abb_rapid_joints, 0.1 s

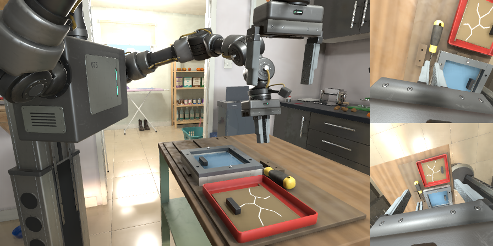R joints 138 10 -144 71 -67 58 27, 601 -245 1205, 0 1 -100, -92 -39 0, 110. L joints 108 -2 -115 63 -60 26 98, 636 -13 1014, 10 -21 -97, -90 -44 0, 11. Torso joints 730. Base. Camera 474 -670 1216, -12 97 -23, 99 12 0
T_ROB_R: MoveAbsJ [137.8,9.8,-144.5,71.0,-66.5,57.9,26.7], vmax, fine, tool0;
T_ROB_R: g_MoveTo 110.0;
T_ROB_L: MoveAbsJ [108.2,-2.5,-114.6,63.4,-60.3,26.5,98.2], vmax, fine, tool0;
T_ROB_L: g_MoveTo 11.1;
Set_torso [730.4];
Set_base [0.0,0.0,0.0];

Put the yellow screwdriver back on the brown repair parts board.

T_ROB_L: MoveAbsJ [111.1,-2.6,-113.6,62.6,-62.6,29.2,97.4], vmax, fine, tool0;
T_ROB_L: g_MoveTo 51.1;
